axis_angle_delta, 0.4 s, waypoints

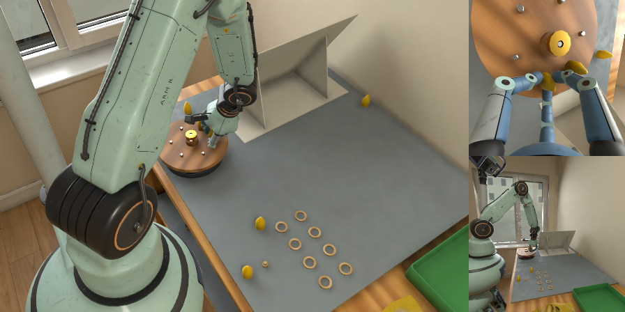R 322 284 88, -11 39 -91, 67 71 22, 18, tips 0 -16 146, 14 9 146, -15 9 146. Base. Camera 0 -366 844, 33 56 -76, 85 -52 -1

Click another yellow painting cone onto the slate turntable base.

position: 0.0 0.0 0.2; rotation: 0.21 0.62 -0.76 0.5; gripper: 0.3; thumb: 0.0 2.1 -1.2; index: -3.2 -1.6 -2.3; middle: 3.1 -1.7 -2.3
base: 0.0 0.0 0.0
